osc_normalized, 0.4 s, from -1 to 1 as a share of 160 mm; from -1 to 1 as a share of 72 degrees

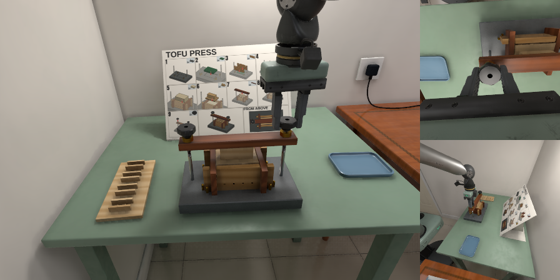R 423 227 932, -1 0 -100, -2 100 0, 35. Base. Camera -19 381 1156, 87 2 -50, -1 -100 -6

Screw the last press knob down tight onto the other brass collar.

[0.000, 0.000, 0.000, -0.002, -0.002, -0.576, 0.46, 0.000, 0.000, 0.000]
